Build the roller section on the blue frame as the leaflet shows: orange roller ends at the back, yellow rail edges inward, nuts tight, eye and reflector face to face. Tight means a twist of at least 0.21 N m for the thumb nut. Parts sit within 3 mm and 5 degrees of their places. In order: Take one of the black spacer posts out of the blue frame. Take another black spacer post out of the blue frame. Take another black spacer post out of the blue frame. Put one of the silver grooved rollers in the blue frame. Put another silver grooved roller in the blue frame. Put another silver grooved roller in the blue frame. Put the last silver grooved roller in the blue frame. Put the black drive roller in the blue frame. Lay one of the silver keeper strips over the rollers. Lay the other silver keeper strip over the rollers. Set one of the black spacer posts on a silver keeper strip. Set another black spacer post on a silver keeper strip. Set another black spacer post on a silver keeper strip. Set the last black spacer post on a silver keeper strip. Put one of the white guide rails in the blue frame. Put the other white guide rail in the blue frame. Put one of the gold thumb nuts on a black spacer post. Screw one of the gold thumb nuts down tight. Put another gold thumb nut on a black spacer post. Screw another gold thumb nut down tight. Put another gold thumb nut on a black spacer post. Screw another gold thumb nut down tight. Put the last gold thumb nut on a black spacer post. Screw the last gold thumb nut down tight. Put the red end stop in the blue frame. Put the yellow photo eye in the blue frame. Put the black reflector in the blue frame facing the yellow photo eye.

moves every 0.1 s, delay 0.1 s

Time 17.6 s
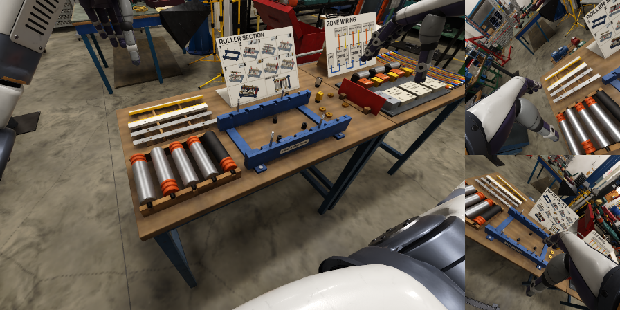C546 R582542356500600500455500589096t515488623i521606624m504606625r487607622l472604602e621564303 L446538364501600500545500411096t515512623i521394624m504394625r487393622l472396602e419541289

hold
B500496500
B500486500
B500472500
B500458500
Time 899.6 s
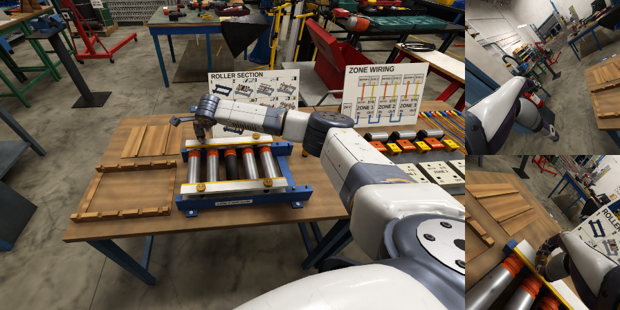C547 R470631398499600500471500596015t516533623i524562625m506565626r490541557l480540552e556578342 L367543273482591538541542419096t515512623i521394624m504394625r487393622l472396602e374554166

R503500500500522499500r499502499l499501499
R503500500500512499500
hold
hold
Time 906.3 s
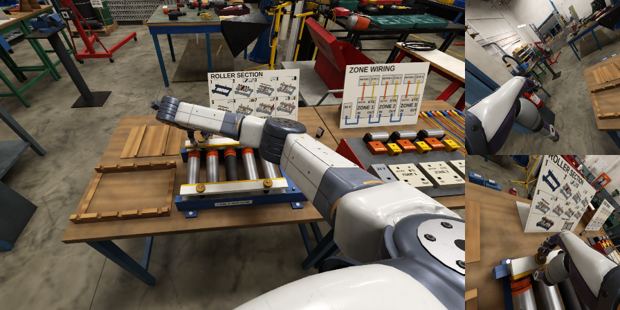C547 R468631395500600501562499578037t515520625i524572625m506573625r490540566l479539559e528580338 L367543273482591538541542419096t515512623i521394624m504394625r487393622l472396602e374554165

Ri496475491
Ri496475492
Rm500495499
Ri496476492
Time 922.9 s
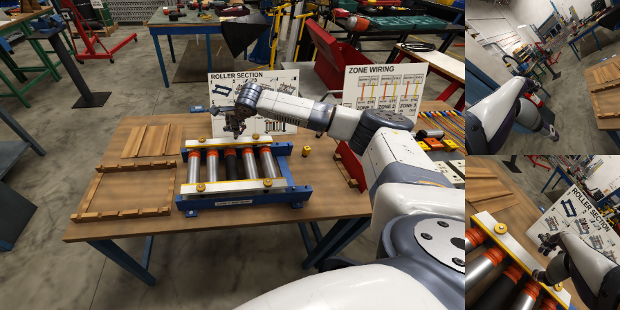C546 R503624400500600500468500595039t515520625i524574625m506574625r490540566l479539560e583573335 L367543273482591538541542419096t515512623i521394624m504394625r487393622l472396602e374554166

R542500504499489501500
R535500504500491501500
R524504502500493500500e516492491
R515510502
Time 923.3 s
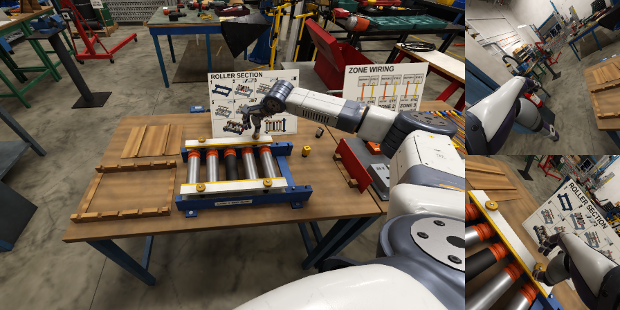C546 R520624402500600500454500589039t515520625i524574625m506574625r490540566l479539560e596570329 L367543273482591538541542419096t515512623i521394624m504394625r487393622l472396602e374554166

R507510502500498500500
R502507501
hold
hold
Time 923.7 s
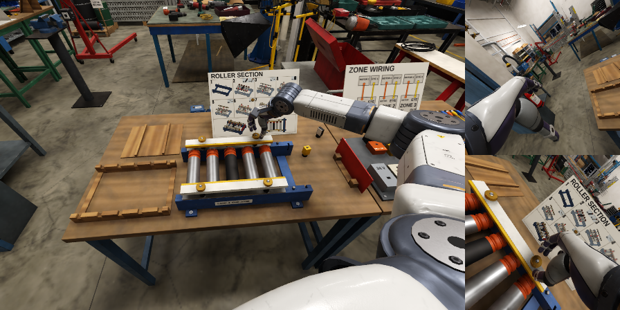C547 R524626403500600500450500587039t515520625i524574625m506574625r490540566l479539560e599568327 L367542273482591538541542419096t515512623i521394624m504394625r487393622l472396602e374554166

R500501500
R500501500
hold
hold
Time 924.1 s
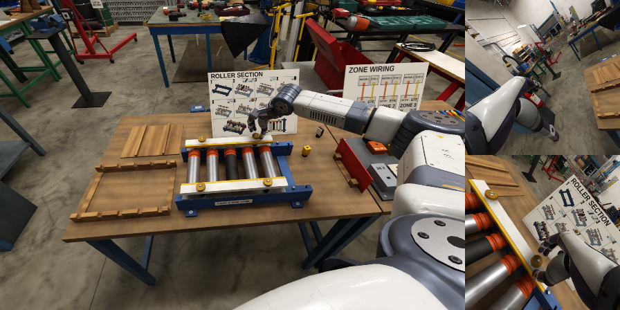C546 R524627403500600500450500587039t515520625i524574625m506574625r490540566l479539560e598568327 L367542273482591538541542419096t515512623i521394624m504394625r487393622l472396602e374554166

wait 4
R499503500t500501500
R499507500
R499509500
R499507500
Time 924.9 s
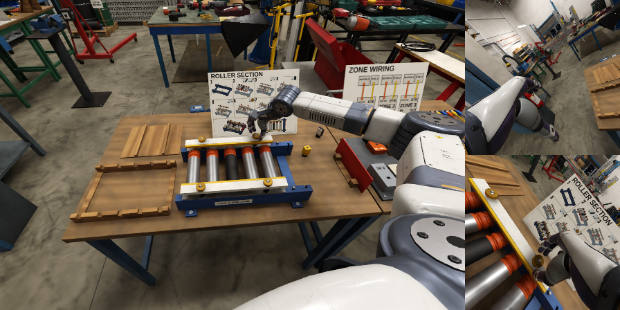C546 R524628403500600500450500587039t515520625i524574625m506574625r490540566l479539560e598569327 L367542273482591538541542419096t515512623i521394624m504394625r487393622l472396602e374554166

R499505500
R500504499
R502502497
R503500494
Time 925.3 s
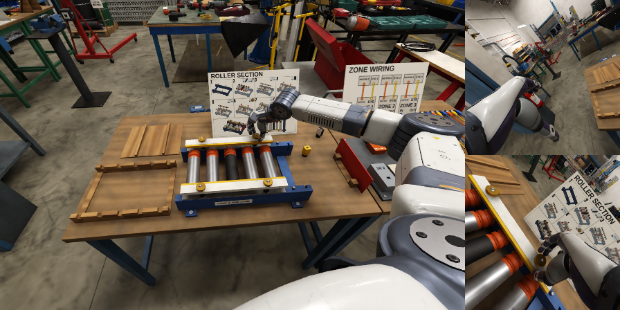C546 R524631402500600500450500587038t515520625i524574625m506574625r490540566l479539560e598570328 L367542273482591538541542419096t515512623i521394624m504394625r487393622l472396602e374554166

R504499493500501500500
R503500493500503500500
R503500493500505500500i500498500m500498500
R502501493499509500500m500496500
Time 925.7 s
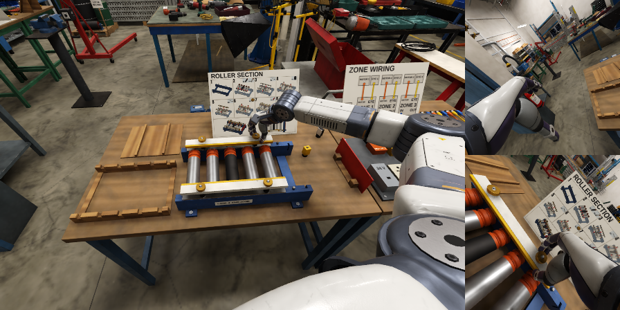C547 R525630400500600500453500588042t515520625i524577625m506578626r490540566l479539560e600569326 L367543273482591538541542419096t515512623i521394624m504394625r487393622l472396602e374554166

R501500494499514499500i499495500m500494499
R500500494499518499500i499493500m500491499
R499501495500520500500i499492499m500490498
R500501496500521500500i498491499m500488498
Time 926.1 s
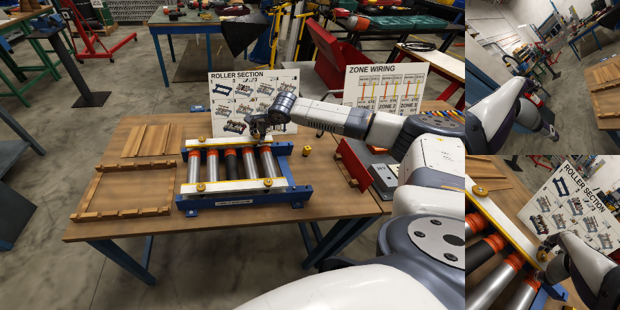C547 R524630399500600500470500595044t515520625i525579626m506581627r490540566l479539560e599570326 L367543273482591538541542419096t515512623i521394624m504394625r487393622l472396602e374554166

R500501496500521499500i498490499m500486497
R500501496499521499500i498490498m499485496
R501501496499521499500m499483496
R502501496499520499500i498491498m499482495
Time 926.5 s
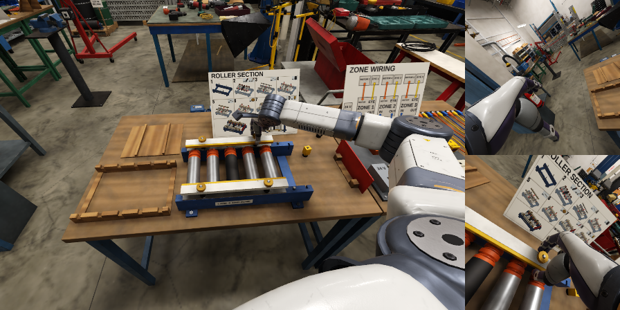C547 R523630399499600500497500600042t515520625i525575626m507581627r490540566l479539560e596572328 L367543273482591538541542419096t515512623i521394624m504394625r487393622l472396602e375554166

R503501496499514499500m499481495
Ri497492499m498480495
Rm498479494
Rm498479494
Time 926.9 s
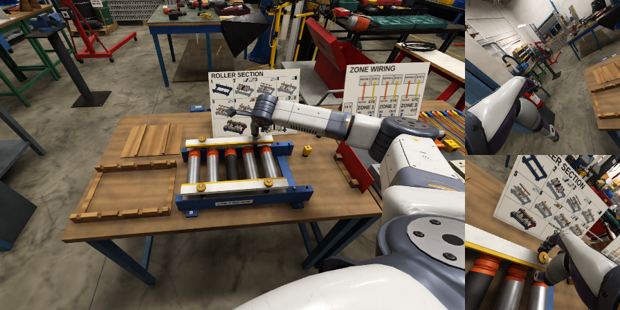C547 R522630399499600500511500599040t515520625i524572625m507579626r490540566l479539560e592574330 L367543273482591538541542419096t515512623i521394624m504394625r487393622l472396602e375554165

Rm498478493
R505501495i498494499m498478493
R504501498i498495499m498477493
R504501501m499478493
R504500503i498497499m500479493
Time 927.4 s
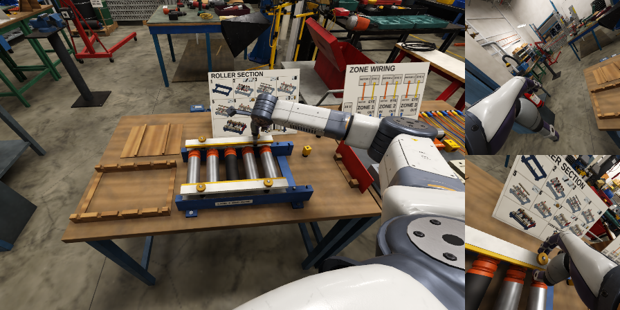C547 R522630400500600500512500599037t515520625i523571625m505574626r490540566l479539560e591574330 L367543273482591538541542419096t515512623i521394624m504394625r487393622l472396602e374554165

R504500503m500482493e499496501
R501499501i499499499m500487494
Rm500491496
R499499498i501503501m500494497
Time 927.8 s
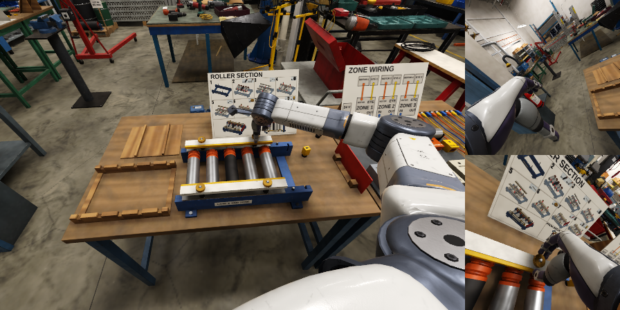C547 R523631403500600500513500599030t515521625i522569624m505564622r490540566l479539560e590574331 L367543273482591538541542419096t515512623i521394624m504394625r487393622l472396602e374554166

Ri502504501m500496498
Ri502504501m500498499
Rm501500500
Rm501501500
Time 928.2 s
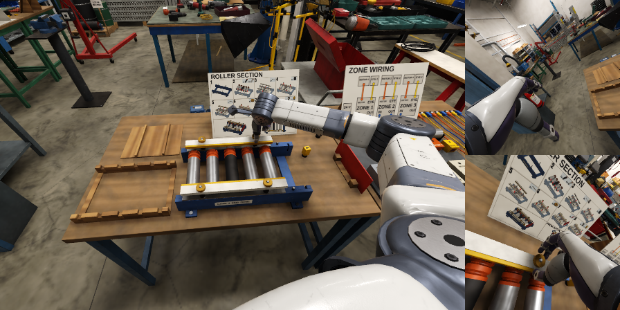C547 R524631403500600500513500599033t515521625i524573625m505565622r490540566l479539560e590574331 L367543273482591538541542419096t515512623i521394624m504394625r487393622l472396602e374554166

Rm501502501
Rm500503501
Rm500503501
Rm500504501
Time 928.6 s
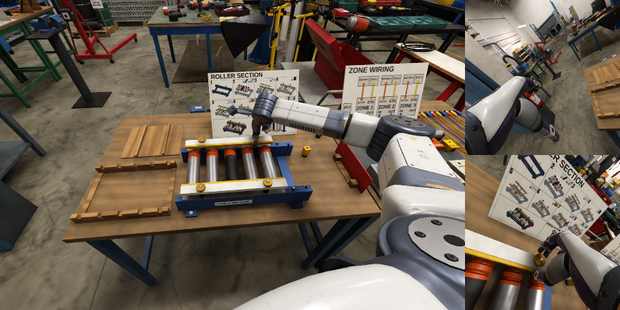C546 R523631402500600500513500599035t515521625i524573625m506568624r490540566l479539560e590574332 L367543273482591538541542419096t515512623i521394624m504394625r487393622l472396602e374554166

R500499500m500504501
R500496500
R500491500t500499500m500503501
R502483500500501500500
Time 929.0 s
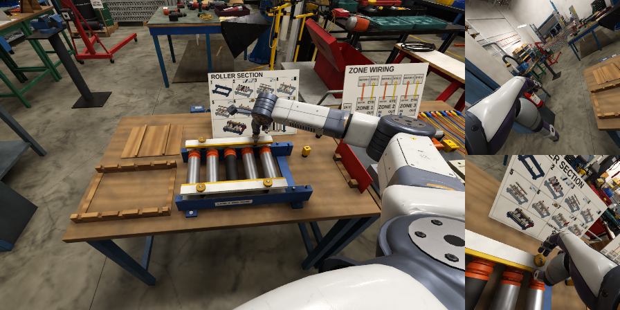C546 R523630402500600500513500599037t515521625i524573625m506573625r490540566l479539560e590574332 L367543273482591538541542419096t515512623i521394624m504394625r487393622l472396602e374554166

R507478499500503500500m500501500
R519481496500507500500
R533488492500512500500t500501500i500499500m500499500
R545493489500517500500
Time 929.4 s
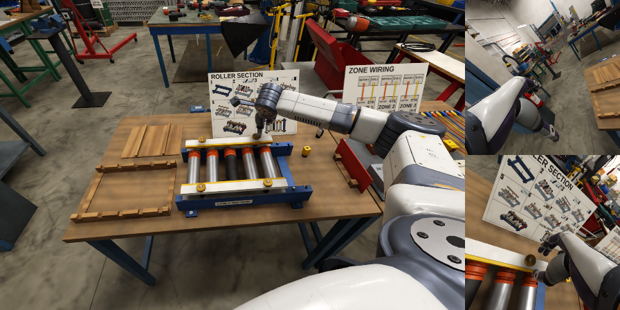C546 R528623401500600500519500598039t515520625i524573625m506574625r490540566l479539560e593571331 L367543273482591538541542419096t515512623i521394624m504394625r487393622l472396602e374554166

R551495487500519500500i499500500m500500501
R553496488500520500500t500501500i500499500m500499500
R553498490500520500500t500501500i500499500
R550500491500520500500t500506499i500498500m500497499r500500499l500500499
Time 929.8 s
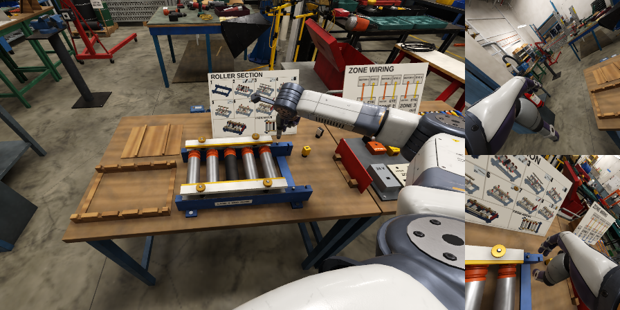C546 R548621397500600500544500590037t515521625i523572625m506573626r490540566l479539560e603568324 L367543273482591538541542419096t515512623i521394624m504394625r487393622l472396602e374554166

R548503490499520500500t500501500i500501500m500499500r501500500l500500499
R547504490499520500500t500504499i500498499m500497499r500500499
R547504491500520499500t500499500i500501500m500501500r500500501l500500501
R546504490500520499500t500503500i500498500m500498500r499500500l501500500
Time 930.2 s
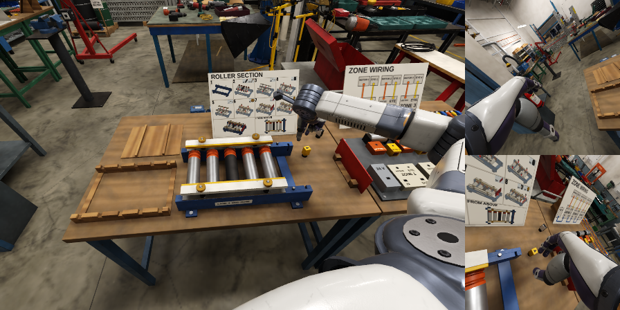C546 R567622393499600500566500575031t515525624i523571625m506571625r490540565l479539559e610564317 L367543273482591538541542419096t515512623i521394624m504394625r487393622l472396602e374554166

R546504490500520500500t500499501r500500501
R545504491500520500500t500504500m500497500r500500499
R545504492499520500500t500499500i500499500m500499500r501500500
R545504492499520500500
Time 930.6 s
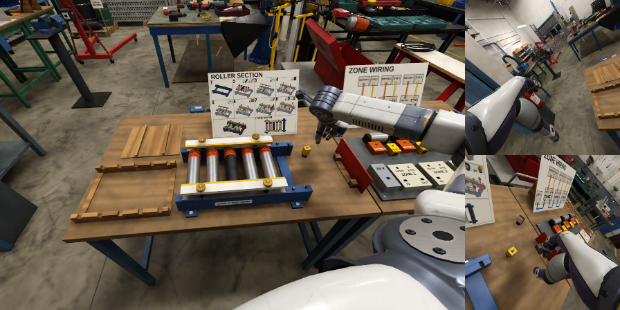C546 R585623389500600500584500554028t515526624i523570625m506569625r490540566l479539559e616561311 L367543273482591538541542419096t515512623i521394624m504394625r487393622l472396602e374554166

R545504492500520500500t500499500i500501500r500500501l500500501
R545505491500520499500i500499500
R545506491500519499500t500499500i500501500
R541511492500517500500t500504499i500498500m500498500r500500499l500500499
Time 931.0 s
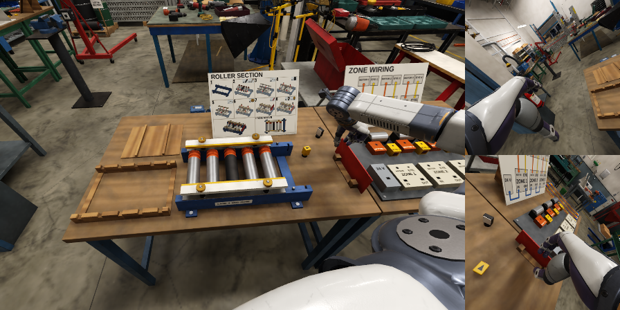C546 R604625386500600500596500528029t515525624i523570625m506569625r490540566l479539560e618558308 L367543273482591538541542419096t515512623i521394624m504394625r487393622l472396602e374554166

R535516493500514500500t500501500m500499500r500500499l500500499
R528519496500510500500t500505499m500498499
R521518497500506500500t500498500m500501500
R513514499500504500500l500500501
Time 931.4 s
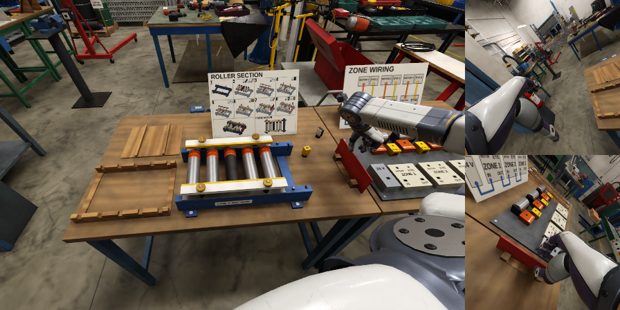C546 R616631383500600500599500512026t515527624i523568625m506568625r490540566l479539559e620557306 L367543273482591538541542419096t515512623i521394624m504394625r487393622l472396602e374554166

R508509499t500497501
R503505499
hold
R500500500
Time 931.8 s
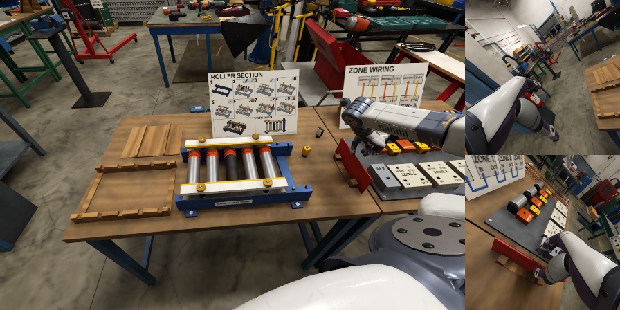C546 R620635383499600500600501508028t515525624i523568625m506569625r490540566l479539560e619558306 L367543273482591538541542419096t515512623i521394624m504394625r487393622l472396602e374554166

hold
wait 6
R500503500t500501500m500499500
R500506500t500502500i500501500m500500501
R501510499t500506499i500499500m500498500l500500499
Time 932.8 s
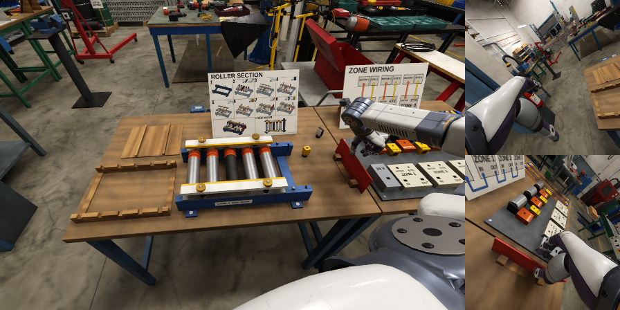C546 R620635383500600500600500508028t515525625i523568625m506568625r490540566l479539560e619558306 L367543273482591538541542419096t515512623i521394624m504394625r487393622l472396602e374554166

R501512499t500501500i500498500
R501514499t500505499m500497499
R501515500t500499500m500499500
R501513501r500500501l500500501
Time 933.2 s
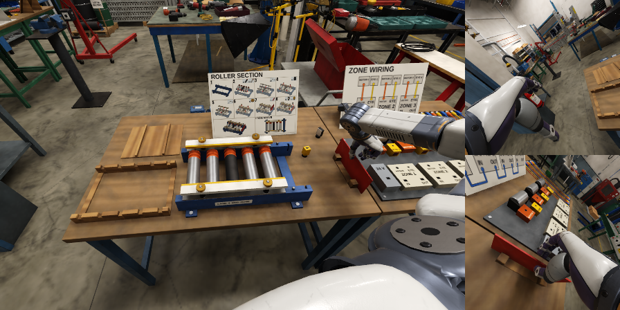C546 R620640383500600500600500508023t515529624i523567625m506567625r490540566l479539559e619559307 L367543273482591538541542419096t515512623i521394624m504394625r487393622l472396602e374554166

R501510501500501499500
R501507501
R500505501
hold
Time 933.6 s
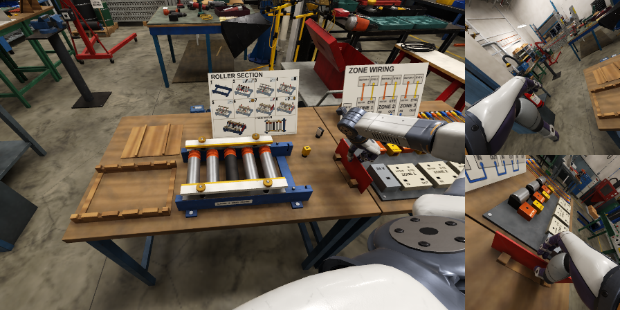C546 R621644383500600500600500508023t515528624i523566625m506566625r490540566l479539560e618561308 L367543273482591538541542419096t515512623i521394624m504394625r487393622l472396602e374554166

R500501500
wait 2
Rt500504500i500496500m500495500
hold
Rt500504500i500496500m500495500
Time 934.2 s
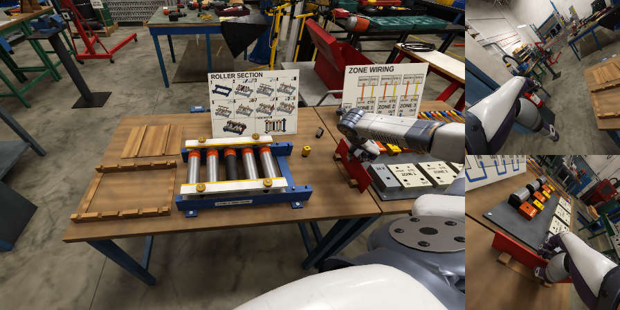C546 R621645383500600500600500508022t515528624i523566625m506565625r490540566l479539560e617562309 L367543273482591538541542419096t515512623i521394624m504394625r487393622l472396602e374554166

Rt500503500i500496500m500495500
Rt500503500i500496500m500495500
Rt500503500i500496500m500495500
Rt500504500i500496500m500495500
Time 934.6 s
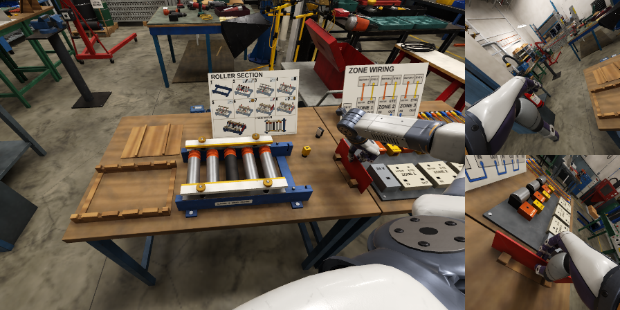C546 R621645383500600500600500508012t515533624i523561625m506559625r490540566l479539560e617562309 L367543273482591538541542419096t515512623i521394624m504394625r487393622l472396602e374554166

Rt500504500i500496500m500495500
Rt500504500i500496500m500495500
Rt500502500i500495500
Rt500499500i500495500m500500499
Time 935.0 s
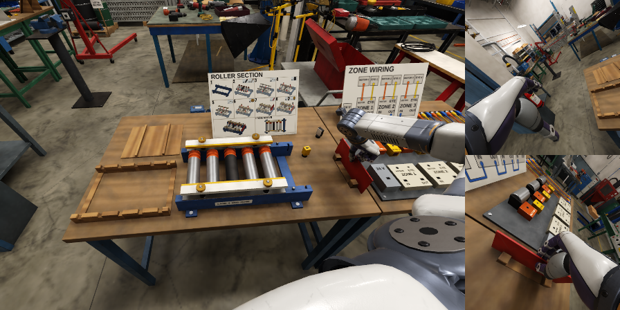C546 R621645383500600500600500508003t515536624i524555625m506553626r490540566l479539560e617562309 L367543273482591538541542419096t515512623i521394624m504394625r487393622l472396602e374554166

Rt500506498i500498499m500496498r500500499l500500499
Rt501517494i498495497m499492496r500500497l500500498
Rt503527489i497491495m499487494l501500497
Rt503528488i497489495m498486493r500500497
